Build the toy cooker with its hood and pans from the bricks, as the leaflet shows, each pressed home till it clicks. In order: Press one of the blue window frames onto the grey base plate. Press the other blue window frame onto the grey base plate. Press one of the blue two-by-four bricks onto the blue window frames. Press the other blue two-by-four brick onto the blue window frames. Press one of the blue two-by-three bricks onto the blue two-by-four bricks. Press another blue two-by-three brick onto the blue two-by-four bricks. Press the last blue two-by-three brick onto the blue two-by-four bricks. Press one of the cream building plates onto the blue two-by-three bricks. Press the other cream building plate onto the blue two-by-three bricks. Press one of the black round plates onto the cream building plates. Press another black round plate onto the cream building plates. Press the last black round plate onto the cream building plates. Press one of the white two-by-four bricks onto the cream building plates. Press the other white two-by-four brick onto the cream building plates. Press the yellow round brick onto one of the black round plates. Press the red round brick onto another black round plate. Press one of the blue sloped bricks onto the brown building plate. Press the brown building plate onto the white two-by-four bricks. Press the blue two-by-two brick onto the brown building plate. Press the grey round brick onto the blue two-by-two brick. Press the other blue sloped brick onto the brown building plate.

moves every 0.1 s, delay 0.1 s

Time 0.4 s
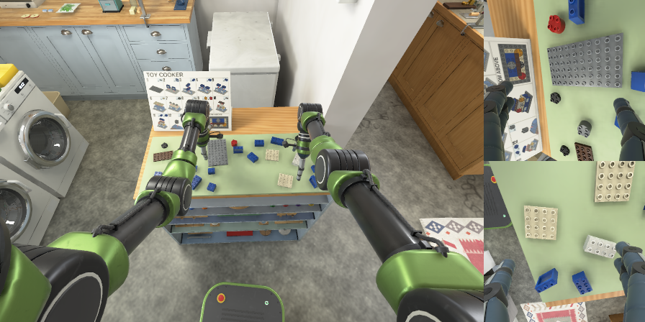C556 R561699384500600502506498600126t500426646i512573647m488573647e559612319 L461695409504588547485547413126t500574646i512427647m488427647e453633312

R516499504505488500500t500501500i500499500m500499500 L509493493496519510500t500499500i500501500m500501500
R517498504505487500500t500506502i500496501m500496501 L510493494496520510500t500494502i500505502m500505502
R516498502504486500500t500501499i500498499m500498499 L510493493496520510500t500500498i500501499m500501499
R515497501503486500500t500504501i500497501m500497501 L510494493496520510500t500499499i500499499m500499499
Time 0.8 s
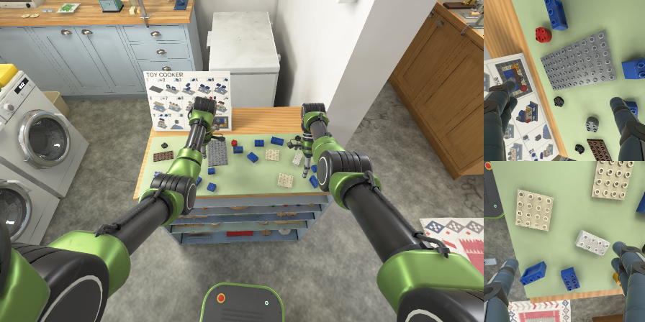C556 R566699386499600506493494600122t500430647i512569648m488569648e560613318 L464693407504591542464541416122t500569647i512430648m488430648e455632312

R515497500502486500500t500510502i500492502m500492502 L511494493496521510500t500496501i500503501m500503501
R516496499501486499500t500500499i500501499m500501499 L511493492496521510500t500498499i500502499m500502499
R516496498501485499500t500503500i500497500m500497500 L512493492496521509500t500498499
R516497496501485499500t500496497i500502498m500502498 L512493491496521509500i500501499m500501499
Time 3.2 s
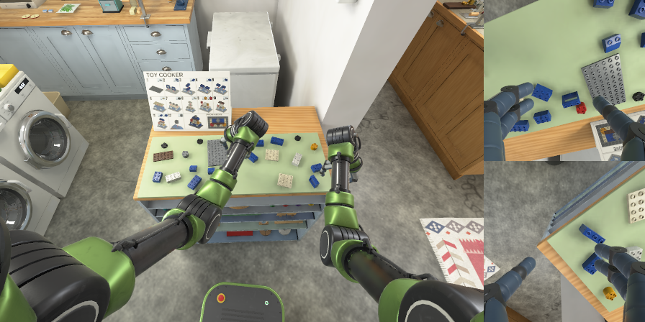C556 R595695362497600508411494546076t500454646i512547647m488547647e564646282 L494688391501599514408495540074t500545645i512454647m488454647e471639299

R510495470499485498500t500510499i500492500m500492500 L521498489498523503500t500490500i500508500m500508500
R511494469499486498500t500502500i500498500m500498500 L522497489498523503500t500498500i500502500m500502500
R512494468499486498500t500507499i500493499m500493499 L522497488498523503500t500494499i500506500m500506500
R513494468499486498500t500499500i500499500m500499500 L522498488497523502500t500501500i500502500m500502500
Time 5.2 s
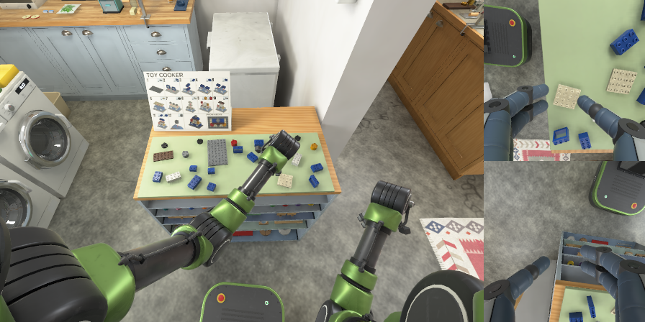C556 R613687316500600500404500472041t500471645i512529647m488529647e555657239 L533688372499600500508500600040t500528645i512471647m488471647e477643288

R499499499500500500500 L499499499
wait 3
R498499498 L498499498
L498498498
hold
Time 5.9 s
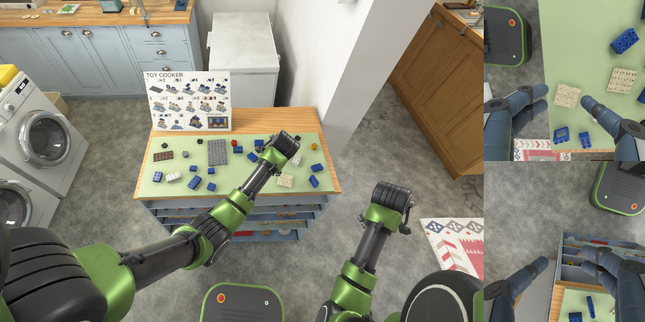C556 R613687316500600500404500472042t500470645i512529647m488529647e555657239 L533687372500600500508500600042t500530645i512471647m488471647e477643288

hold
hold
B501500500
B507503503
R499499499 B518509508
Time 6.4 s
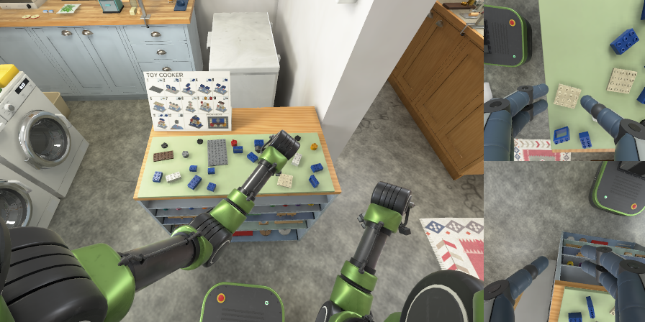C556 R613687316500600500404500472042t500470645i512529647m488529647e555657240 L533687372500600500508500600042t500530645i512471647m488471647e476643289

B529515512
B539520516
B546524519
B549525521
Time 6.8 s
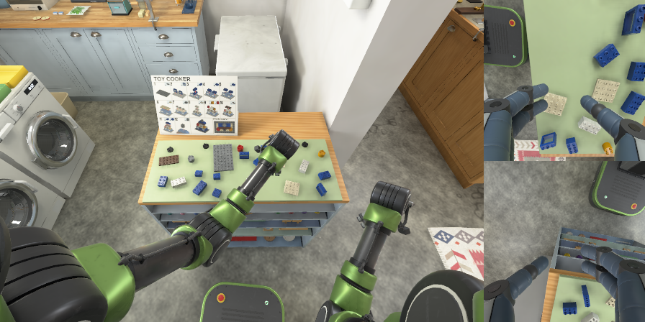C555 R612687317500600501404500472042t500470645i512529647m488529647e554658241 L532687373500600501507499600042t500530645i512471647m488471647e475644290

B548525521
B545523519
B538520516
B529515513
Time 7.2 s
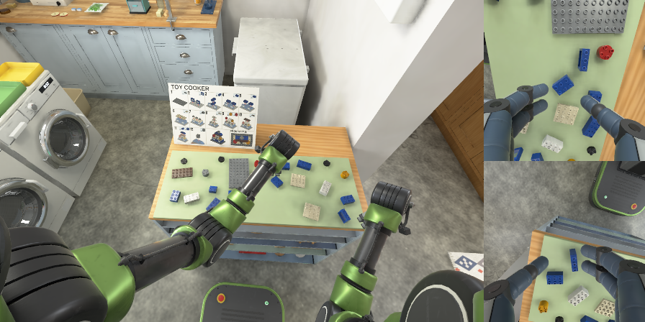C556 R613687315500600500404500472042t500470645i512529647m488529647e554657239 L533687371500600500507500600042t500530645i512471647m488471647e476644287

B519509508
hold
hold
hold
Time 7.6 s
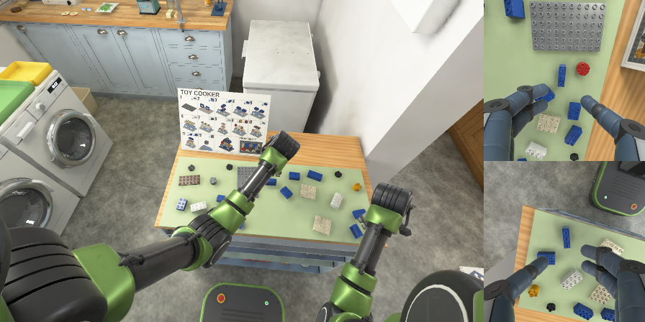C556 R613687314500600500404500472042t500470645i512529647m488529647e556657236 L533687370500600500508500600042t500530645i512471647m488471647e478644285

hold
hold
hold
hold
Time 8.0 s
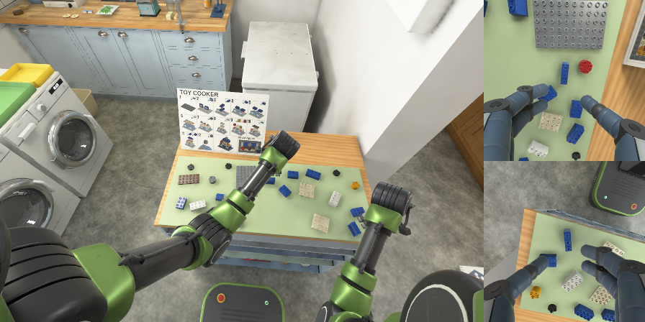C556 R613687316500600500404500472042t500470645i512529647m488529647e555657240 L533687372500600500508500600042t500530645i512471647m488471647e476643288

hold
hold
R499500498i500499500m500499500 L499499497t500499500i500501500m500501500
R498505499 L498505498
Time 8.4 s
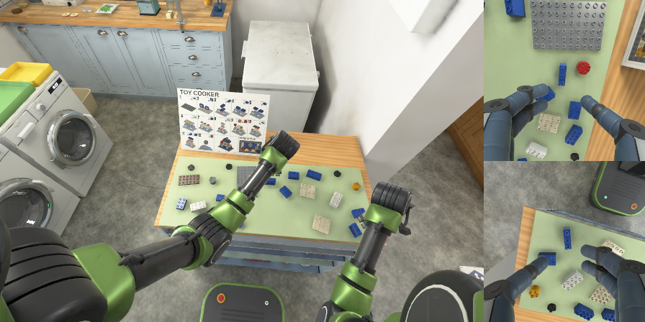C556 R613687315500600500404500472042t500470645i512529647m488529647e555657238 L533687372500600500507500600042t500530645i512471647m488471647e477644287

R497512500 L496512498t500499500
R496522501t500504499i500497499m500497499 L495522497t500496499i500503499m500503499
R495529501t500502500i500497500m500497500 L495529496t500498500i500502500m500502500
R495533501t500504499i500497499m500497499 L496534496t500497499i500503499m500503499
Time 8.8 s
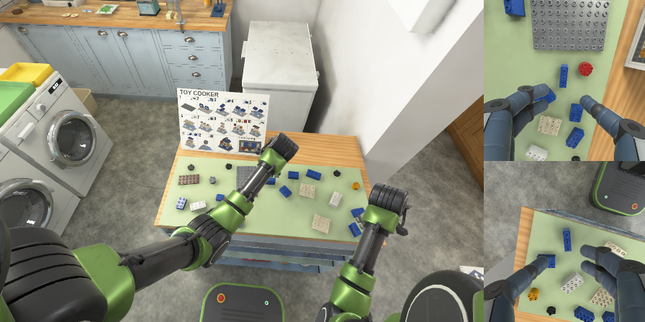C556 R612691316500600500404500472040t500471645i512528647m488528647e554657238 L532691371500600500507500600039t500528645i512472647m488472647e476644287

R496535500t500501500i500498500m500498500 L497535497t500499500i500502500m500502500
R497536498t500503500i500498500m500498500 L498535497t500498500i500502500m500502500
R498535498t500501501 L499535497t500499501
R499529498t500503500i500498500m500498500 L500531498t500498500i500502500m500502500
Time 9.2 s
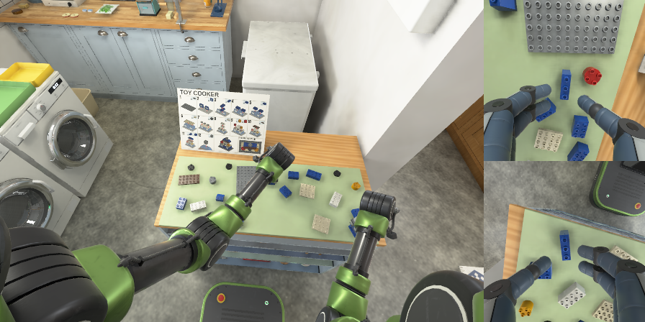C556 R611703316500600500404500472034t500474645i512525646m488525646e553657236 L531702371500600500507500600034t500526645i512475646m488475646e475645286

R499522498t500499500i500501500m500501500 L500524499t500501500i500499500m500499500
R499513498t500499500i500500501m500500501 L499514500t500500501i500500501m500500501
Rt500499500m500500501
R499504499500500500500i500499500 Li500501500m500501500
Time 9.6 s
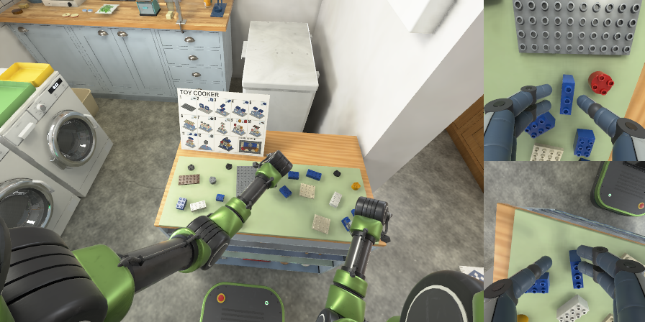C556 R611711316500600500404500472033t500475645i512525646m488525646e553657235 L532712370500600500508500600033t500525645i512475647m488475647e476645286

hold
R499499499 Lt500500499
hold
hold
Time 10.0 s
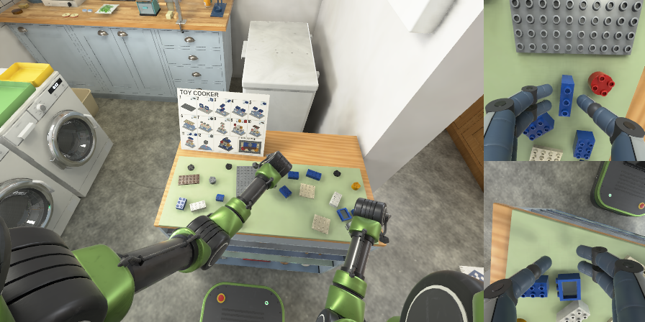C556 R611712316500600500404500472032t500475645i512524647m488524647e553657235 L531712370500600500507500600032t500525646i512476647m488476647e475645286

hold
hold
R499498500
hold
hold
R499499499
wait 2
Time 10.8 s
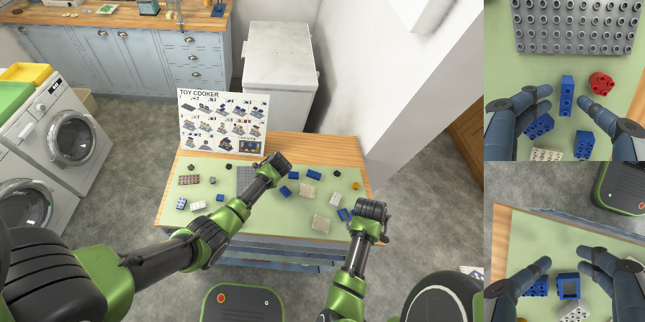C556 R611712316500600500404500472032t500475645i512524647m488524647e553657235 L531712370500600500507500600032t500525645i512476647m488476647e476645286

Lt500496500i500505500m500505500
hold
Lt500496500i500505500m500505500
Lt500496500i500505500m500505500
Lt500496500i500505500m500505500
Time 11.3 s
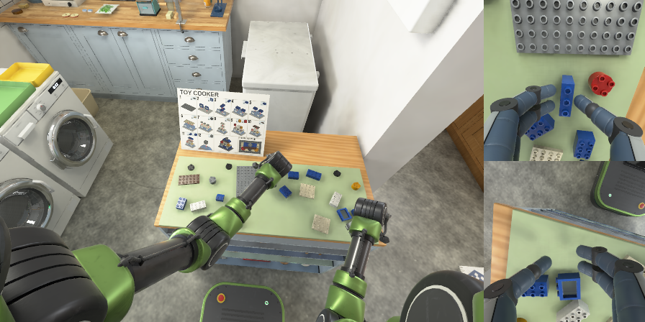C556 R611712316500600500404500472032t500475645i512524647m488524647e553657235 L531712370500600500507500600023t500521645i512481647m488481647e476645286

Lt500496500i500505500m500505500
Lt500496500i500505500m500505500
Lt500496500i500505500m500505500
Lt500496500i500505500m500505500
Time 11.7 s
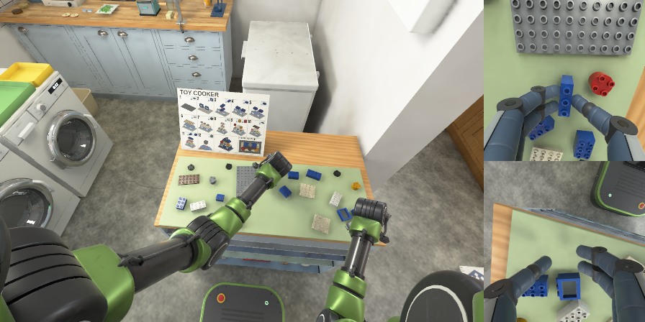C556 R611712316500600500404500472032t500475645i512524647m488524647e553657235 L531712371500600500508500600012t500516645i512487647m488487647e476645286

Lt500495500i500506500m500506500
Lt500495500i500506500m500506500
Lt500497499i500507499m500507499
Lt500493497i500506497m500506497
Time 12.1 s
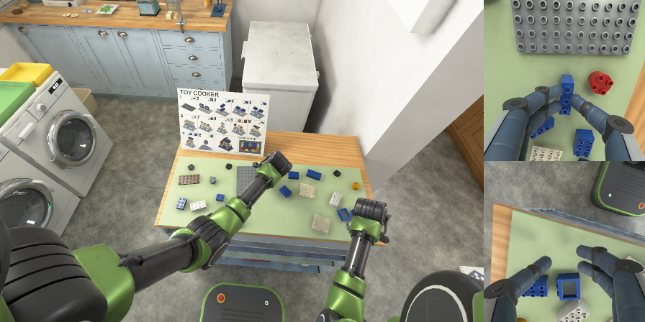C556 R611712316500600500404500472032t500475645i512524647m488524647e553657235 L532711371500600500508500600007t500515646i512491648m488491648e476645286

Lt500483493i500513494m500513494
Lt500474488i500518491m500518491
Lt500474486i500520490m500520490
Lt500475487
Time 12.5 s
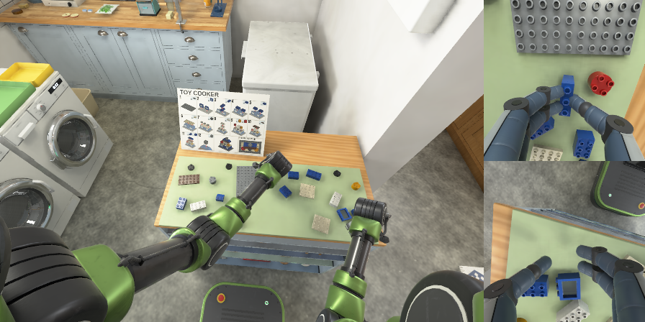C556 R611712316500600500404500472032t500475645i512524647m488524647e553657235 L531712371500600500507500600003t500512645i512492647m488492647e476645286

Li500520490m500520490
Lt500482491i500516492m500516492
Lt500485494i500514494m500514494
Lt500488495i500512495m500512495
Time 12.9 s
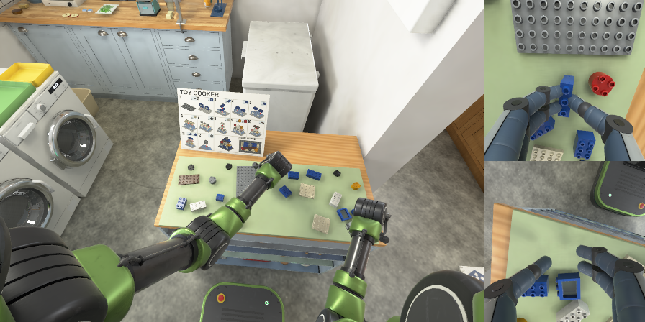C556 R611712316500600500404500472032t500475645i512524647m488524647e553657235 L531712370500600500508500600003t500511644i512491647m488491647e476645286

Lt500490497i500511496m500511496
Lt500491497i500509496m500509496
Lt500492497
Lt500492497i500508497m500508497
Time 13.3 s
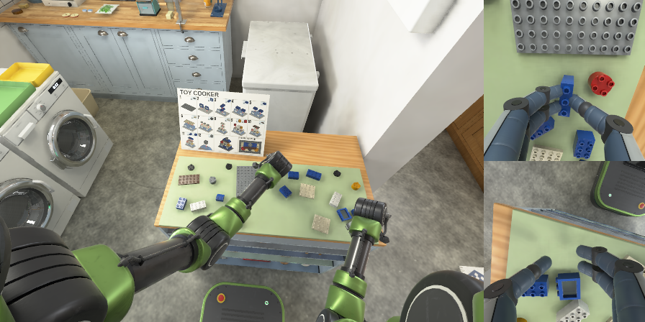C556 R611712316500600500404500472032t500475645i512524647m488524647e553657235 L531712370500600500507500600005t500513645i512491647m488491647e476645286

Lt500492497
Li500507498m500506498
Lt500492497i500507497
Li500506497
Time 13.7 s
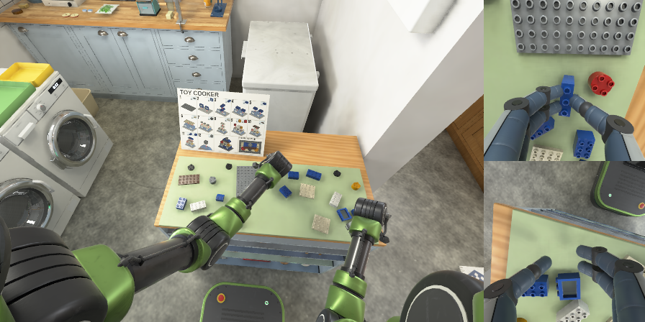C556 R611712316500600500404500472032t500475645i512524647m488524647e553657235 L531712371500600500508500600005t500514645i512491648m488491648e476645286

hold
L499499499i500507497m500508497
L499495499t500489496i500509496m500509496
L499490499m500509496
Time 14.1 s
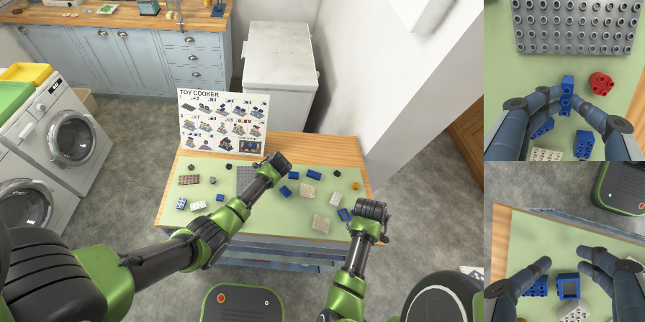C556 R611712316500600500404500472032t500475645i512524647m488524647e553657235 L531712370500600500507500600005t500513645i512491647m488491647e476645286

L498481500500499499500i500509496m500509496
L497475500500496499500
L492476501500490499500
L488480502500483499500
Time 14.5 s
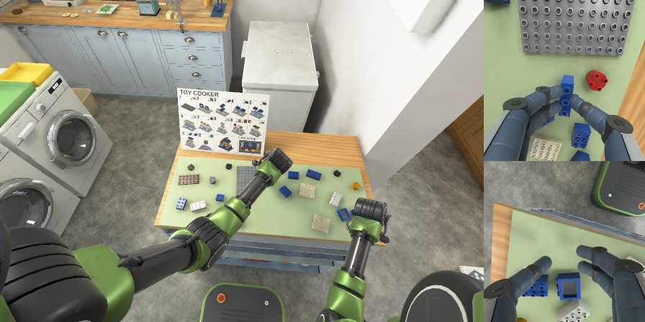C556 R611712316500600500404500472032t500475645i512524647m488524647e553657235 L531706371501600500505500600004t500513645i512492647m488492647e475645286

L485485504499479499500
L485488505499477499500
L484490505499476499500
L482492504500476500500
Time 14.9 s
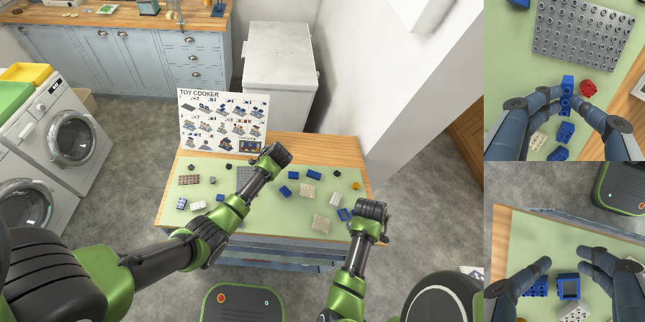C556 R611712316500600500404500472032t500475645i512524647m488524647e553657235 L526701372502600500478501598004t500513645i512492647m488492647e475644287

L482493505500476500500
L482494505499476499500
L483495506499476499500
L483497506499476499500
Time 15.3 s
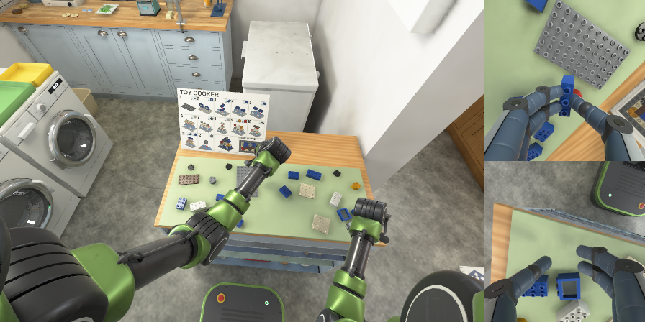C556 R611712316500600500404500472032t500475645i512524647m488524647e553657235 L520699374503600500452502587004t500513645i512492647m488492647e475643289

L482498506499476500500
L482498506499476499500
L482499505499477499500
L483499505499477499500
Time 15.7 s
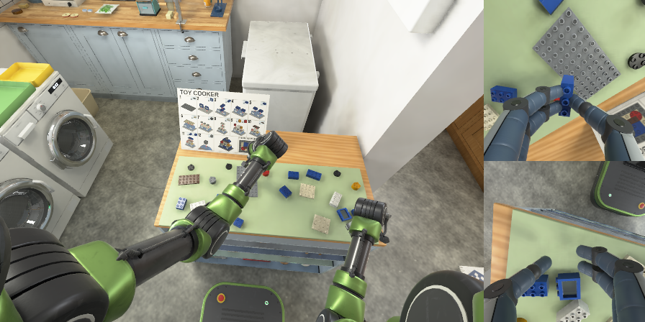C556 R611712316500600500404500472032t500475645i512524647m488524647e553657235 L515699376504600500432503573004t500513645i512492647m488492647e475642292

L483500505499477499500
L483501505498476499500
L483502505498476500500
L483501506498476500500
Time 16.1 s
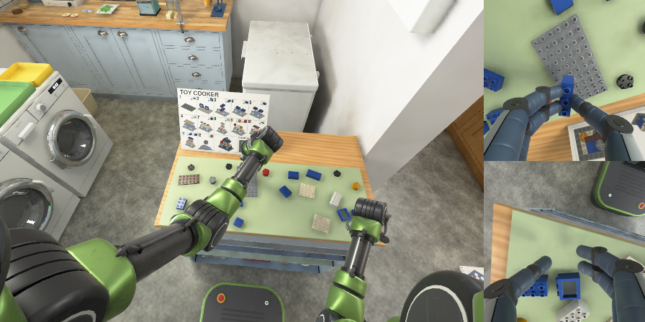C556 R611712316500600500404500472032t500475645i512524647m488524647e553657235 L510699378506600499415505552004t500513645i512492647m488492647e475640295

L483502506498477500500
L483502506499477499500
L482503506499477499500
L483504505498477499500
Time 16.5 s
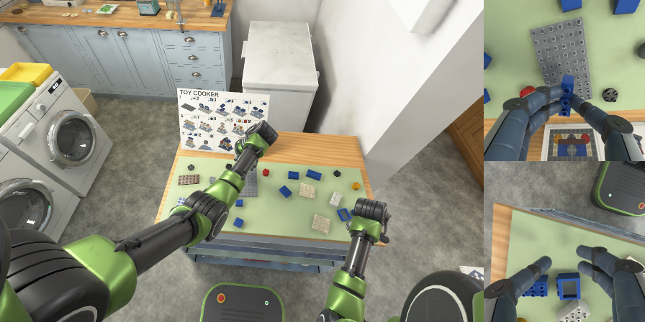C556 R611712316500600500404500472032t500475645i512524647m488524647e553657235 L504700381507600499403507523004t500513645i512492647m488492647e475636301

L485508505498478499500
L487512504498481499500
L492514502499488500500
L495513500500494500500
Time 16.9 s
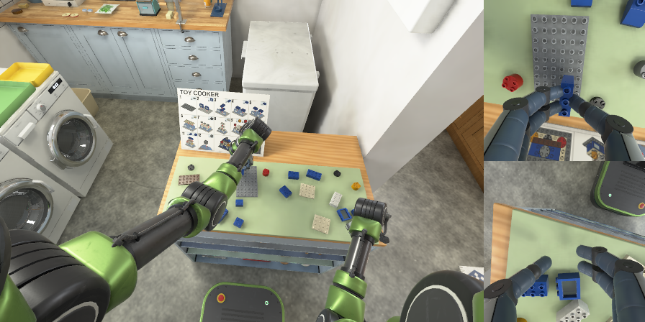C556 R611712316500600500404500472032t500475645i512524647m488524647e553657235 L500704383508600499400508501004t500513645i512492647m488492647e474632306

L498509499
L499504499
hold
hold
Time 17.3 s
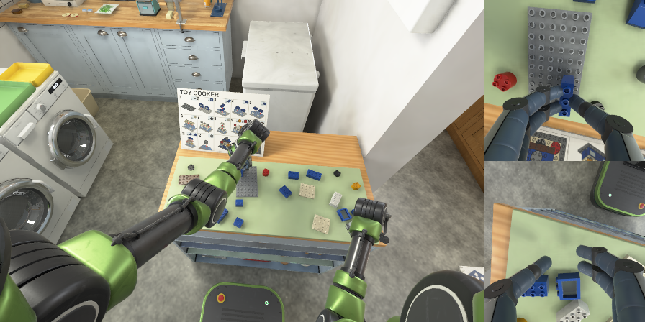C556 R611712316500600500404500472032t500475645i512524647m488524647e553657235 L499706383508600499400508499004t500513645i512492647m488492647e475632307

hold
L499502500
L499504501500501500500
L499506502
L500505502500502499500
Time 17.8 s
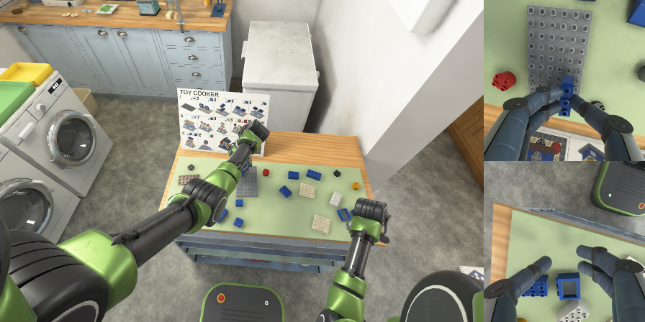C556 R611712316500600500404500472032t500475645i512524647m488524647e553657235 L499707383508600499400508500004t500513645i512492647m488492647e475631308

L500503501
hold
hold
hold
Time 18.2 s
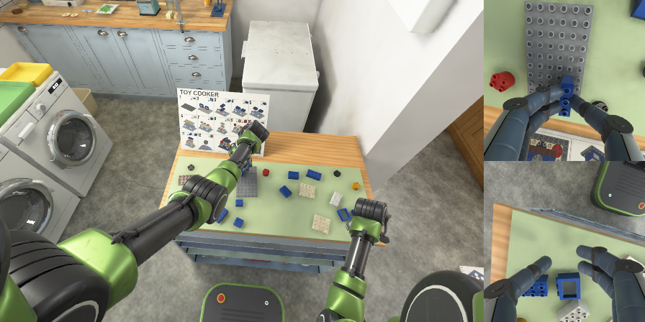C556 R611712316500600500404500472032t500475645i512524647m488524647e553657235 L500709384509600499400509501004t500513645i512492647m488492647e475630309

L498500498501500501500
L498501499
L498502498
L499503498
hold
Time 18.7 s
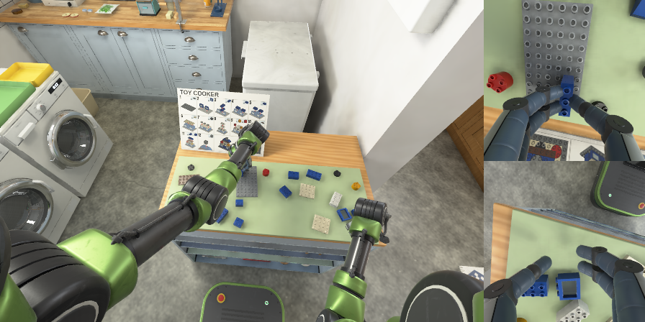C556 R611712316500600500404500472032t500475645i512524647m488524647e553657235 L499709384508600500400508501004t500513645i512491647m488492647e475630308

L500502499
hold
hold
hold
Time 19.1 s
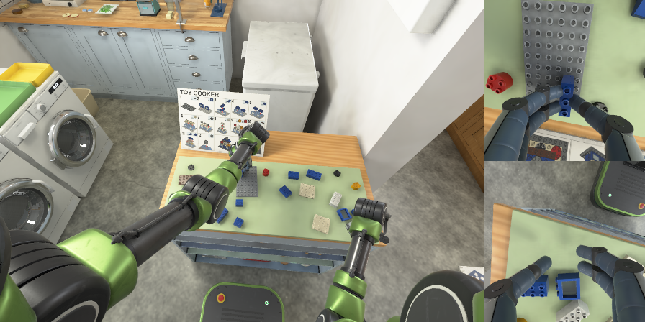C556 R611712316500600500404500472032t500475645i512524647m488524647e553657235 L499710384508600500400508501005t500513645i512491647m488491647e476630309

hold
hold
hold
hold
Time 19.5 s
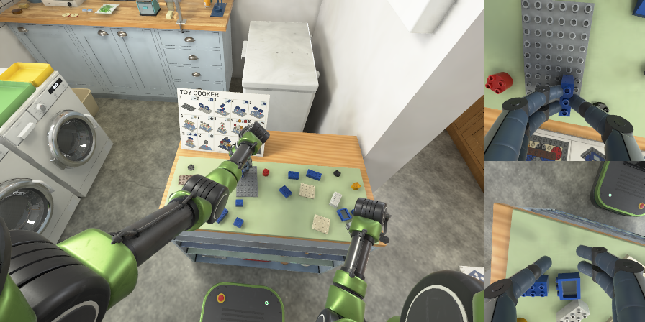C556 R611712316500600500404500472032t500475645i512524647m488524647e553657235 L499710384508600500400508501005t500513646i512491647m488491647e475630309

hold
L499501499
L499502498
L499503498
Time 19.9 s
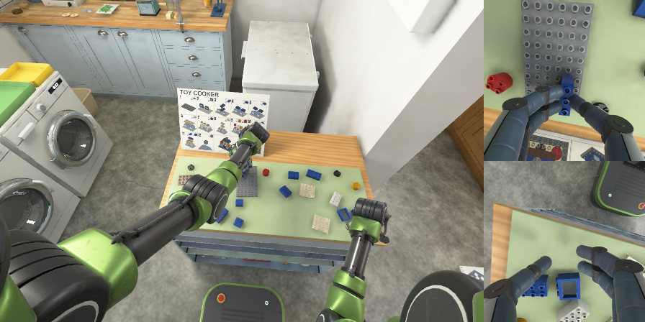C556 R611712316500600500404500472032t500475645i512524647m488524647e553657235 L500710384508600500400508501005t500513645i512491647m488491647e476630309

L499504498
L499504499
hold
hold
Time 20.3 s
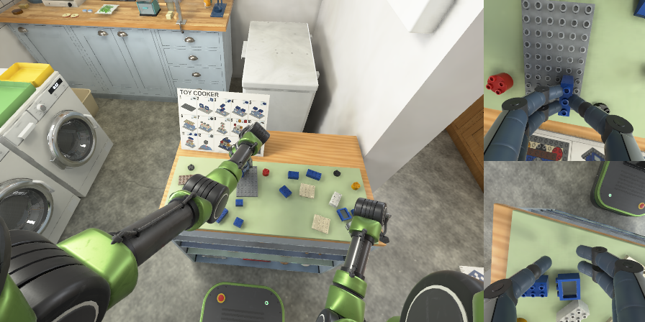C556 R611712316500600500404500472032t500475645i512524647m488524647e553657235 L500710384508600500400508501005t500512645i512491647m488490647e476629310

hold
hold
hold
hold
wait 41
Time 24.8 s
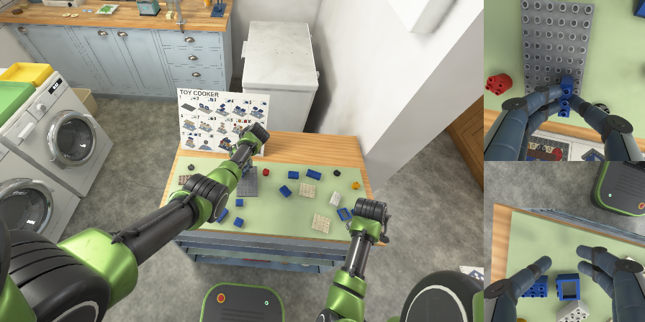C556 R611712316500600500404500472032t500475645i512524647m488524647e553657235 L500710384508600500400508501005t500512645i512490647m488490647e476629310

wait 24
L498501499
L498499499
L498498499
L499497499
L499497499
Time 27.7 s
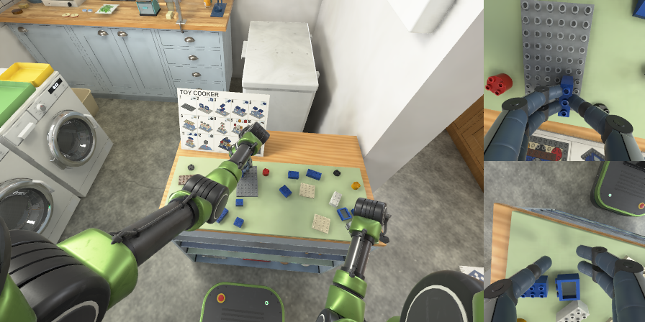C556 R611712316500600500404500472032t500475645i512524647m488524647e553657235 L499710384508600499400508501005t500513645i512490647m488490647e475630309

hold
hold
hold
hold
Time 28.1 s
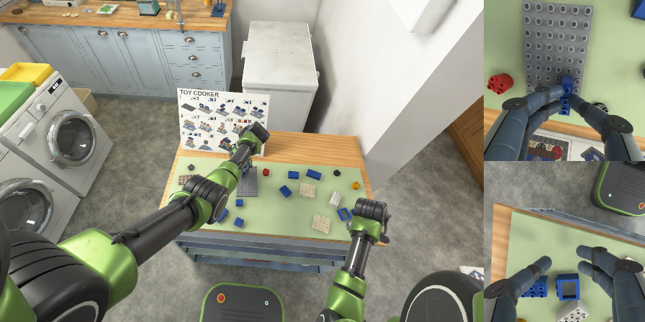C556 R611712316500600500404500472032t500475645i512524647m488524647e553657235 L500709384508600500400508501002t500511645i512492646m488492647e475630309

hold
Li500507498
hold
hold
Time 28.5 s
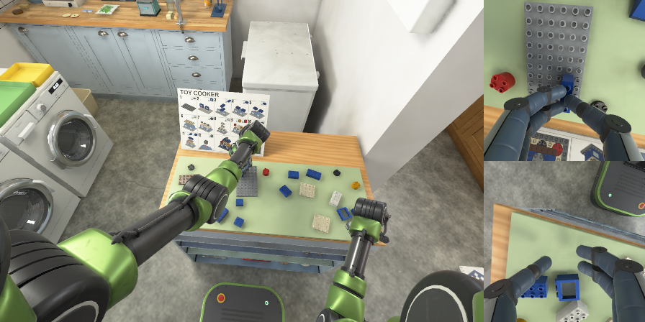C556 R611712316500600500404500472032t500475645i512524647m488524647e553657236 L500708385508600500400508501000t500508643i512494646m488494646e476630310

hold
hold
hold
hold
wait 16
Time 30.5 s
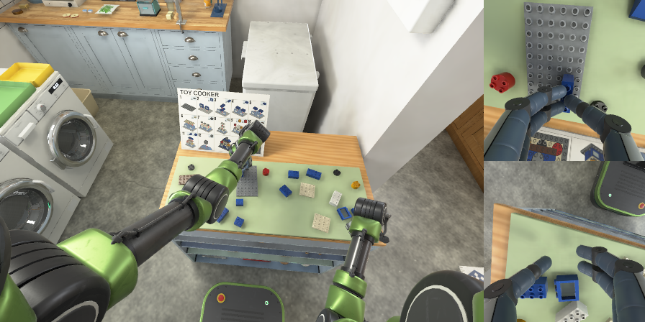C556 R611712316500600500404500472032t500475645i512524647m488524647e553657235 L500708385508600500400508501000t500509643i512494646m488494646e476630310

hold
hold
hold
hold
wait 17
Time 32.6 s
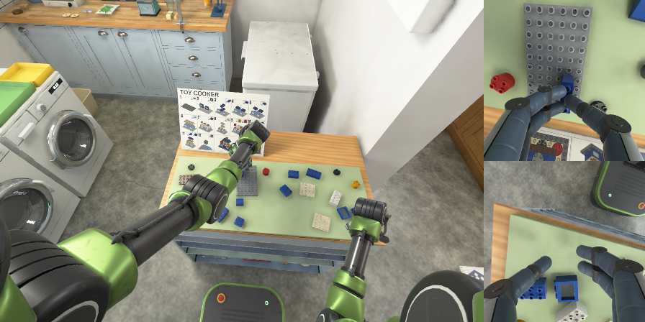C556 R611712316500600500404500472032t500475645i512524647m488524647e553657235 L500708385508600500400508501000t500509644i512494646m488494646e476630310

hold
hold
hold
hold
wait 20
